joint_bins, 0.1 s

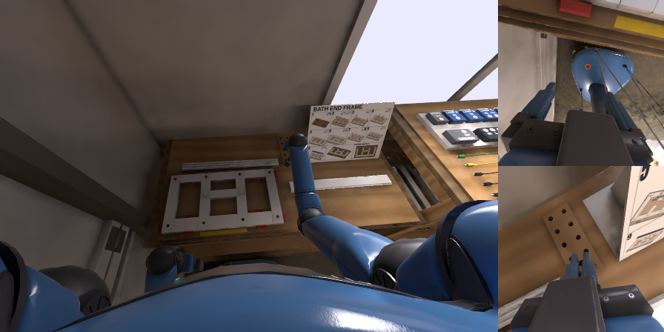R joints 2 22 80 -9 -71 17, 680 -276 887, 50 -17 -85, -32 -95 0, 10. L joints 3 -44 141 0 -97 -3, 175 220 864, 0 0 -100, 0 -100 0, 94. Torso joints 707. Base. Head -4 56. Camera 102 -5 1621, 56 -4 -83, -7 -100 0

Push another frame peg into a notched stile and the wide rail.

124 118 144 132 123 120 0 128 128 128 128 128 128 255 128 128 128 128 128 128
